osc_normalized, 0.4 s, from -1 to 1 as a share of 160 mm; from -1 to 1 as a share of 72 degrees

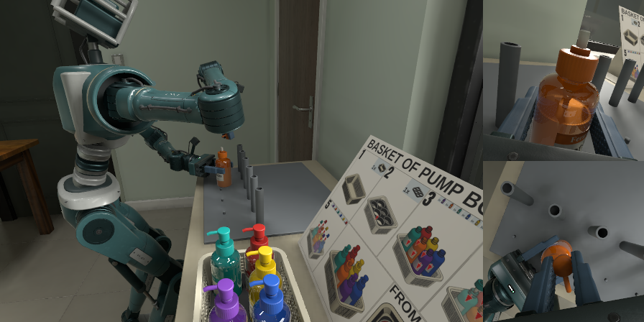R 350 -238 1014, 26 5 -97, 19 -98 0, 19. L 339 -227 895, 51 -86 0, -86 -51 0, 53. Base. Camera -114 -1010 1241, 52 78 -34, 82 -57 -4

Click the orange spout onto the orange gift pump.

[-0.064, 0.066, -0.043, -0.003, 0.002, -0.158, 1.00, 0.000, 0.000, 0.000, 0.000, 0.000, 0.000, 0.21, 0.000, 0.000, 0.000]
